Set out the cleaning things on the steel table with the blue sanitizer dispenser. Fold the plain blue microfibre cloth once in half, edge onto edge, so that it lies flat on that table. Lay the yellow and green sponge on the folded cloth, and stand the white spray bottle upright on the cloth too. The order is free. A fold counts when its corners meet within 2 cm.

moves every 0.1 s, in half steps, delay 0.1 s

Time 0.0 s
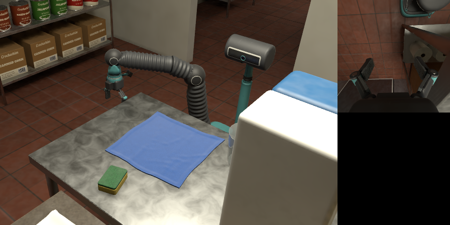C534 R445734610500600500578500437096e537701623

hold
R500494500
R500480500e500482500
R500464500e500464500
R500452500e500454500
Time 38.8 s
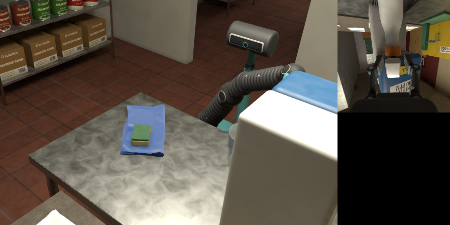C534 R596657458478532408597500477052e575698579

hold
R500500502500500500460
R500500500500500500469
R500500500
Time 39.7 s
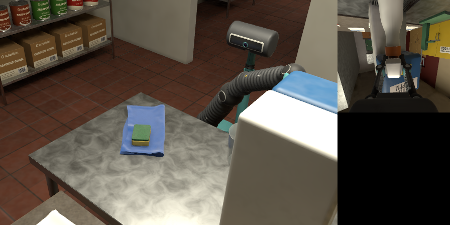C534 R596657458478532408597500477024e575698579

R496460531488500502500
R481456526488500502500
R460460512488502502500
R440468496490504502500
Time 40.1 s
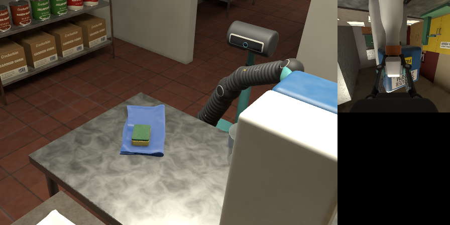C534 R595651462478525406597500477024e572695585

R429474490490504502500
R425478493490504502500
R420482498494504501500
R414488501
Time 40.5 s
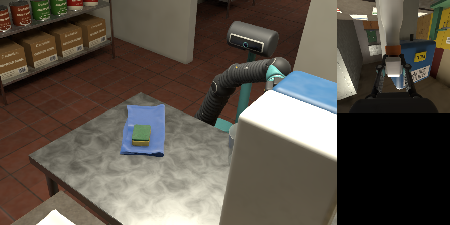C534 R579646460475518405597500474024e567693588

R412490510500502500500
R411490522500502500500
R412490540504502499500
R412492559506500499500
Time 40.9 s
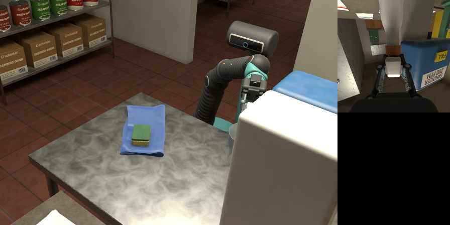C534 R563645462474518405596499473024e560690593

R416492568506500499500
R417492572506500499500
R419492574508500498500
R420492577506498499500
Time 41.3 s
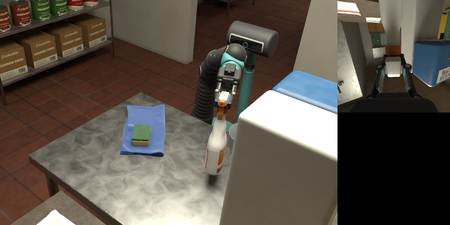C534 R543644476474525406596500474024e553686607

R424494579504498499500
R427494582502500500500
R429494584502500500500
R430496588
